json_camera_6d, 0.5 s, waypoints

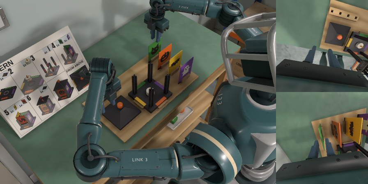R 83 -255 1339, 1 61 79, 71 55 -43, 22. L -114 50 1051, 1 61 79, 71 -56 43, 40. Base. Camera 1050, -1 -61 -79
{"right": {"position": [0.083, -0.255, 1.339], "rotation": [0.701, -0.566, 0.433, 0.713, 0.552, -0.432], "gripper": 0.022}, "left": {"position": [-0.114, 0.050, 1.051], "rotation": [-0.709, -0.555, 0.435, 0.705, -0.564, 0.430], "gripper": 0.040}, "base": [0.000, 0.000, 0.000]}

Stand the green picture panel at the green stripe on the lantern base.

{"right": {"position": [0.084, -0.231, 1.372], "rotation": [0.701, -0.566, 0.433, 0.713, 0.552, -0.432], "gripper": 0.000}, "left": {"position": [-0.114, 0.050, 1.051], "rotation": [-0.709, -0.554, 0.436, 0.705, -0.564, 0.430], "gripper": 0.040}, "base": [0.000, 0.000, 0.000]}
